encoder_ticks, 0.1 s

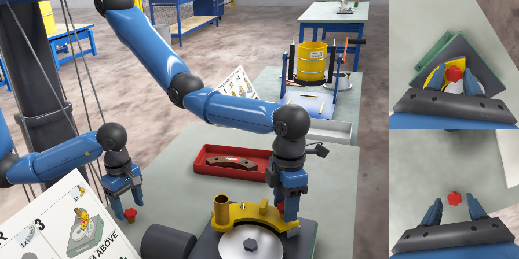R joints -40 -6 118 0 -110 -141, 321 -16 48, 3 2 -100, 2 -100 -2, 58. L joints -5 48 49 0 -98 -122, 694 165 119, 0 0 -100, 81 -59 0, 44. Torso joints 736. Base. Camera 981 -409 657, -62 64 -46, 74 67 -7
1596,1976,3396,2048,795,439,58,1994,2598,2610,2049,938,665,44,736,0,0,2048

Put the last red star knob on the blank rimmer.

1598,1982,3356,2050,805,441,58,1994,2594,2618,2048,934,989,44,736,0,0,2048
